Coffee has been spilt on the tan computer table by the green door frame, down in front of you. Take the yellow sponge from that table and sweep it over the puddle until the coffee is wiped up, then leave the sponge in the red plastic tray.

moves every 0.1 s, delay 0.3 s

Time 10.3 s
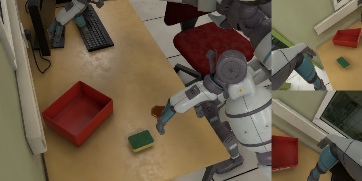C549 R432701498500600500407500464119t521486652i530630654m506630655e495701601 L536700393500600500593500536119t521514652i530370654m506370654e621724346

hold
L497502502500502500500e503497498
L493505506500506500500e508492496
R500500500 L490507510500509500500t500498501i500502501m500501500e510489495
L488509512500511500500t500494502i500504501m500502500e509488495
L487511513500512500500t500499500i500501500m500501500e509490495
L485512513501513501500t500499500i500501500m500502500e509491496
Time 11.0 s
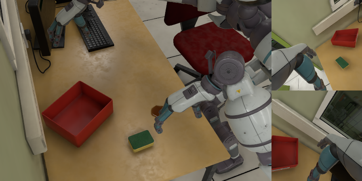C549 R432701498500600500407500464119t521486652i530630654m506630655e495701602 L533702395500600500596500529119t521513652i530371654m506370654e624721345

L485513513501514501500t500501500i500499500e505497499
L485514513501515501500t500499501i500501501m500501500e498506502
L484515514501516501500t500499501
L483518514501517500500i500501500
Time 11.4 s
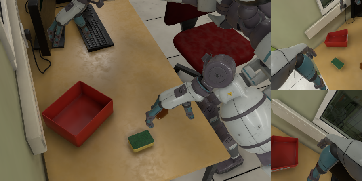C549 R432701498500600500407500464119t521486652i530630654m506630655e495701601 L527707401501600499599499511118t521511653i530373654m506372654e626718344

L484519514501517500500
L485520514501517501500t500494502i500503501m500502501
L486520513500517501500t500498500i500502500m500502500
L486521513500518500500t500499500i500501500m500501500
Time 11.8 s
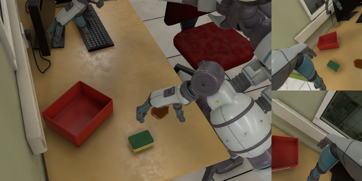C549 R432701498500600500407500464119t521486652i530630654m506630655e495701601 L521714407501600500599499486117t521510653i530374655m506372654e622723346

L486522512500518500500t500494502i500504501m500502500
L486523510501518501500t500501500i500500499m500501500
L488524509501518500500t500499500i500503500m500504500
L489525509500518500500t500501499i500501499m500504500
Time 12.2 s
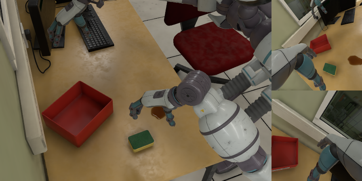C549 R432701498500600500407500464119t521486652i530630654m506630655e495701601 L515722412500600500592500461111t522507654i530376655m506374655e617729349

L490526509500518500500i500502500m500504500
L492527507500517500500i500501500m500501500
L493526506500516501500t500493501i500506501m500503500
L494525506500516500500t500500499i500501500m500501500
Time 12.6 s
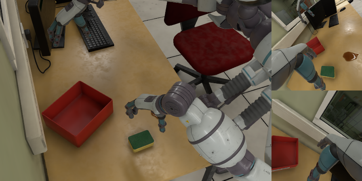C549 R432701498500600500407500464119t521486652i530630654m506630655e495701601 L510733416500600500579500438106t522505654i530380655m506378655e614736352

L494524506500515500500t499500500
L494523505500514500500t500495501i500503500m500502500
L495523503500513500500t500499500i500500499m500501500
L497521502500512500500t500497500i500501500m500501500
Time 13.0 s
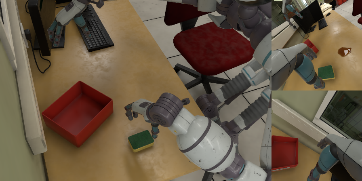C549 R432701498500600500407500464119t521486652i530630654m506630655e495701601 L507744418500600500562500421102t521503653i530382655m506380655e611741355

L498519501500511500500t500491501i500505501m500504500
L498516501500510500500t500501499i500501500m500502500
L498511501500506500500t500498500i500503500
L499505500t500492500i500506500m500503500
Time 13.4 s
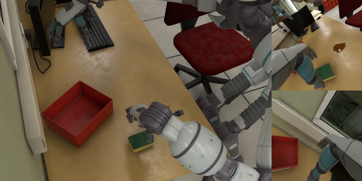C549 R432701498500600500407500464119t521486652i530630654m506630655e495701601 L505753419500600500547500412095t521499654i530384655m506382655e609745358

L500501500500501500500t500501500i500499500m500501500
Lt500505499i500496500m500499500
Lt500507499i500495499m500499500
L500503500t500504499m500499500
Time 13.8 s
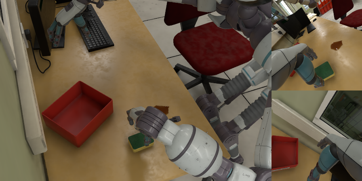C549 R432701498500600500407500464119t521486652i530630654m506630655e495701601 L505756419500600500541500409085t521493654i530389655m506385655e608746359

L501508500i500498500
L501512499t500499500i500501500
L500515499t500499500i500501500
L500517499t500498500i500501500
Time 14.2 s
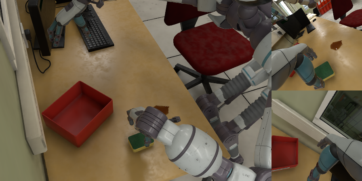C549 R432701498500600500407500464119t521486652i530630654m506630655e495701601 L505757419500600500541500409096t521500653i530384655m506384655e609746359

L500519498t500494501i500502501m500502500
L501518498t500499500i500502500m500501500
L502518499t500497500i500502500
L501515499t500493500i500504500m500502500
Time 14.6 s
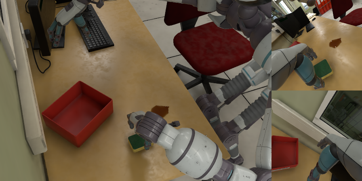C549 R432701498500600500407500464119t521486652i530630654m506630655e495701601 L505764419500600500541500409093t521498653i530385655m506384655e611749360

L501512499t500501500i500500499
L501509499
Li500498500
hold
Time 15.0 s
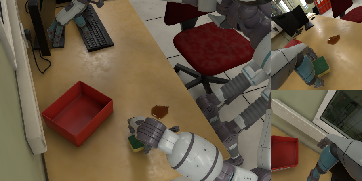C549 R432701498500600500407500464119t521486652i530630654m506630655e495701601 L506770418500600500541500409085t521493654i530389655m506386655e613751360

hold
Lt500501500
L498500502t500498500i500504500m500504500
L497501503499500499500t500495500i500506500m500507500
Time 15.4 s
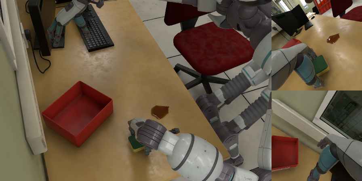C549 R432701498500600500407500464119t521486652i530630654m506630655e495701601 L506772418500600500541500409090t521497654i530387655m506387655e614751360

Lt500491500i500508500m500509500
Lt500490500i500509500m500510500
Lt500490500i500510500m500511500
Lt500490500i500511500m500511500
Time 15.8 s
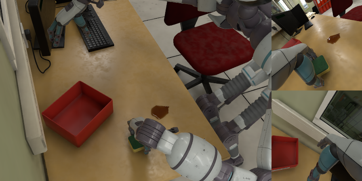C549 R432701498500600500407500464119t521486652i530630654m506630655e495701601 L505772419500600499541499409080t521493654i530393655m506393655e612751361

Lt500491500i500511500m500511500
Lt500491500i500511500m500507500
Lt500490500i500506500m500506500
Lt500501499i500502499m500502499
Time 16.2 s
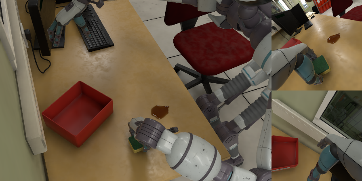C549 R432701498500600500407500464119t521486652i530630654m506630655e495701601 L505772419500600499541499409058t521483654i530405655m506405655e612751361

Lt500493499i500507499m500505499
Lt501485498i500512498m500508498
Lt501478497i500515497m500510498
Lt501480497i500513497
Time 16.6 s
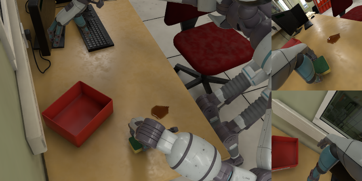C549 R432701498500600500407500464119t521486652i530630654m506630655e495701601 L505772419500600499541499409053t521482653i530409655m506409655e612751361

Lt501482496i500512497m500508498
Li500511498m500508498
Lt501488498i500509499
Lt501491499i500507499m500506499
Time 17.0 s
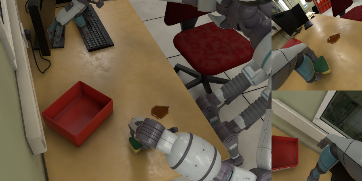C549 R432701498500600500407500464119t521486652i530630654m506630655e495701601 L505772419500600499541499409034t521471652i530418653m506415654e612752361

L500499500t501493499i500505499
L502497501t500495500i500501500m500501500
L504493503501499501500t500499500i500495500m500496500
L506491504t500503500i500491500m500493500
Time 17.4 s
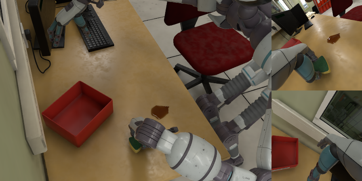C549 R432701498500600500407500464119t521486652i530630654m506630655e495701601 L505772419500600499541499409032t522471653i530420654m506417654e612751361

L509491506t500502500i500492500m500494500e504495496
L512491509i500495500m500497500
L516492511
L519494514t500496500m500501499
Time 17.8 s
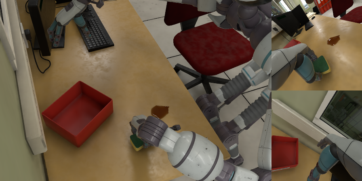C549 R432701498500600500407500464119t521486652i530630654m506630655e495701601 L508768421500600500542500409048t521477653i530409655m506409655e614751360

L521495516m500501499
L522497517t501491499i500504500m500503499
L523500517t501486498i500507499m500505499
L524502518t501481496i500511498m500507498
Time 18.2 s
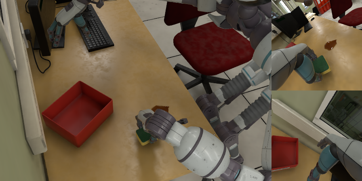C549 R432701498500600500407500464119t521486652i530630654m506630655e495701601 L515766426499600500542500409052t521478654i530406655m506407655e618750358

L523503518t501482497i500511498
L520505516t501487498i500508499m500505499
L516506514t501493499i500504500
L513508511t500496500i500503500m500504500
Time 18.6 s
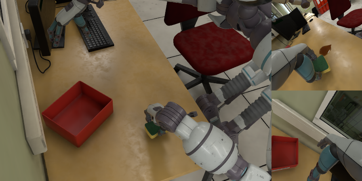C549 R432701498500600500407500464119t521486652i530630654m506630655e495701601 L525766434499600500542500409039t522469652i530411654m506409654e624751357

L510509509t500498500i500502500
L507509507t500498500m500503500
L504508506t500497500i500502500
L502505503t500497500
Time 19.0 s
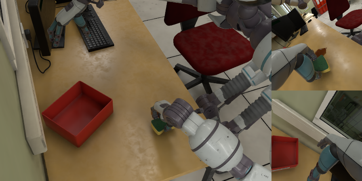C549 R432701498500600500407500464119t521486652i530630654m506630655e495701601 L530769439500600500542500409040t522470653i530411655m506410654e628752358

Li500502500
Lt500496499
Lt500496499i500502499
Lt500495499
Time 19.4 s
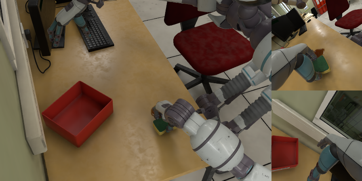C549 R432701498500600500407500464119t521486652i530630654m506630655e495701601 L532771440500600500542500409044t521474654i530409655m506409655e629753358

L500502500500501499500t501490498i500505499m500504499
L500504500t501485498i500508499m500506499
L500504501t502479496i500512498m500508498
L500503502t502480496i500512498
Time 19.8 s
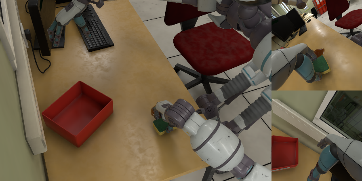C549 R432701498500600500407500464119t521486652i530630654m506630655e495701601 L532772440500600500542500409045t521475654i530409654m506410655e628753358

L499502503t501485496i500509498
L499501503t500491498i500505499
L498501504t500495499i500503499m500503499
L498501505t500498500i500501500m500502500
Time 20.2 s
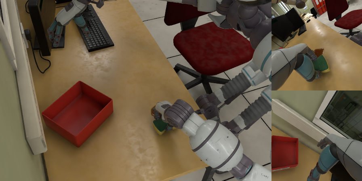C549 R432701498500600500407500464119t521486652i530630654m506630655e495701601 L532773441500600500541500409032t522466652i530415654m506413654e628754359

L498501506t500498500i500501500
L498501506t500498500i500501500
L497502508i500501500m500502500
L496502509t500496499i500501500
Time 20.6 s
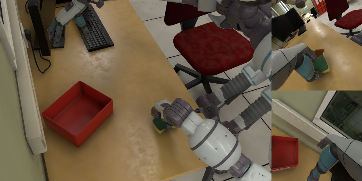C549 R432701498500600500407500464119t521486652i530630654m506630655e495701601 L531773443501600500541500409037t521470653i530413654m505412654e626755359

L496501510i500501500m500502500
L496501510i500501500
L497502510
L497502509t501490499i500504499m500503499
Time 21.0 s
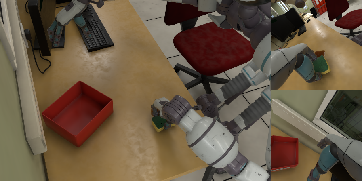C549 R432701498500600500407500464119t521486652i530630654m506630655e495701601 L529773446501600500541500409042t521474654i530412655m505412655e623756361

L497501509t501488499i500505499
L496501509m500503499
L496502510
L496502510t501492498
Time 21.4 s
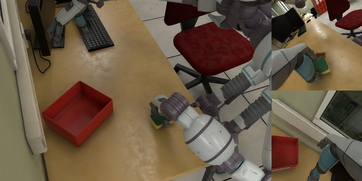C549 R432701498500600500407500464119t521486652i530630654m506630655e495701601 L528773450501600500541500409041t521473654i530412654m505412655e620758363

L497501509t501493499i500502500
L497501509t500495499m500502499
L497501510i500501500
L496502510t500495500
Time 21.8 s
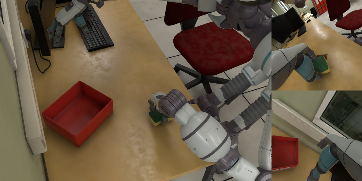C549 R432701498500600500407500464119t521486652i530630654m506630655e495701601 L527773454501600500541500409040t521472653i530412654m505412655e616759365

L496502509
L496501509t501491499i500503500
L496501510
L496502510t501491499
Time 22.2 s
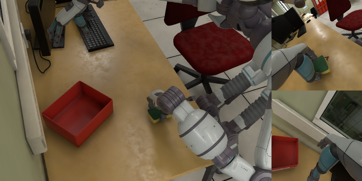C549 R432701498500600500407500464119t521486652i530630654m506630655e495701601 L525773458501600500541500409044t521476654i530411655m505412654e613760367

L497501510t501493499i500502499
L497501510
L496501509t500494499i500501500
L496501509t500493499i500502500
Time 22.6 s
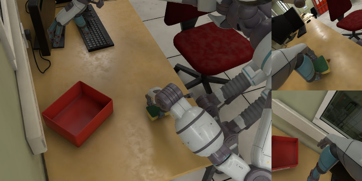C549 R432701498500600500407500464119t521486652i530630654m506630655e495701601 L524773461501600500541500409042t521474654i530412655m505412654e609762369

L497502509t500490498i500504499
L497501510t501489498i500505499m501503499
L497501510
L496501509t501489498i500505499m500504499
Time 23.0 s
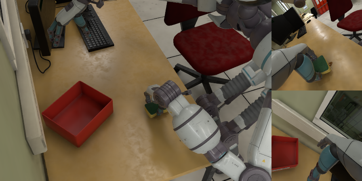C549 R432701498500600500407500464119t521486652i530630654m506630655e495701601 L522773465501600500541500409043t521475654i530411655m505412654e606763371

L496501509t501488498i500506499
L496501509
L497501509
L497501509t501491499i500504500
